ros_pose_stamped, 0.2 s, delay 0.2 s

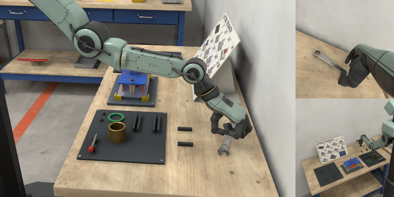R 830 -125 869, 4 -1 -100, 96 -29 4, 16, tips 22 31 129, 23 80 130, 8 53 90, -13 48 80. Base. Camera 643 -1076 1512, -8 88 -47, 100 10 1
pose: {position: {x: 0.8302, y: -0.1248, z: 0.8686}, orientation: {x: 0.804, y: 0.594, z: 0.012, w: 0.015}}
gripper: {position: 0.0159}
thumb: {thumb_x: 0.0221, thumb_y: 0.0312, thumb_z: 0.1286}
index: {index_x: 0.0230, index_y: 0.0799, index_z: 0.1303}
middle: {middle_x: 0.0080, middle_y: 0.0525, middle_z: 0.0898}
ring: {ring_x: -0.0133, ring_y: 0.0478, ring_z: 0.0799}
base: {forward: 0.0000, left: 0.0000, turn_left: 0.000}

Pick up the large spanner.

pose: {position: {x: 0.8289, y: -0.1246, z: 0.8647}, orientation: {x: 0.804, y: 0.594, z: 0.012, w: 0.020}}
gripper: {position: 0.0142}
thumb: {thumb_x: 0.0221, thumb_y: 0.0320, thumb_z: 0.1280}
index: {index_x: 0.0232, index_y: 0.0768, index_z: 0.1295}
middle: {middle_x: 0.0079, middle_y: 0.0525, middle_z: 0.0879}
ring: {ring_x: -0.0133, ring_y: 0.0488, ring_z: 0.0794}
